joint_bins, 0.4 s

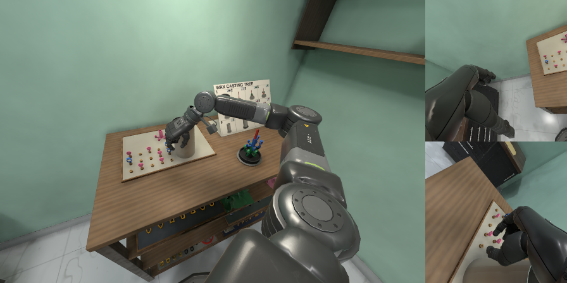R joints 90 77 -81 109 105 -58 -44, 466 -312 137, 21 -7 -98, 38 92 1, 12, tips 15 28 124, 15 65 125, 6 44 74, -10 40 66, -21 39 60. L joints 139 20 -67 88 97 -116 71, 367 50 510, 0 1 -100, -100 0 0, 96, tips 15 12 123, 21 -106 124, 4 -106 125, -13 -107 122, -28 -104 102. Torso joints 251. Head -49 37. Camera 96 -68 530, 48 -60 -64, -75 -66 6

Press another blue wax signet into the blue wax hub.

127 65 124 68 130 121 135 32 128 128 128 128 128 128 128 128 128 128 128 128 128 128 128 128 128 128 128 128 128 128 255 128 128 128 128 128 128 128 128 128 128 128 128 128 128 128 128 128 128
